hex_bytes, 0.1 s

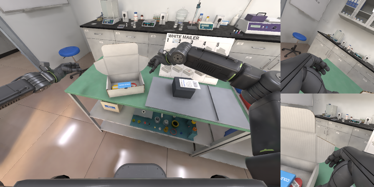R 59 316 484, -56 83 0, -6 -4 100, 52, tips 13 8 105, 18 73 106, 3 73 105, -10 73 102, -23 74 92. L -362 306 478, 75 29 59, 62 -2 -78, 48, tips 12 -9 105, 18 -70 105, 3 -70 105, -10 -71 102, -23 -73 92. Base. Head 0 48. Camera 1273, 0 75 67, 100 0 0

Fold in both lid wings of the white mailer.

7B28597A77E68D08247B080085A7F48007CC8008007E88008008008008017E680481D80C84A7B47E882C5BE800800800800800800800800800800800800800800800800800800800800
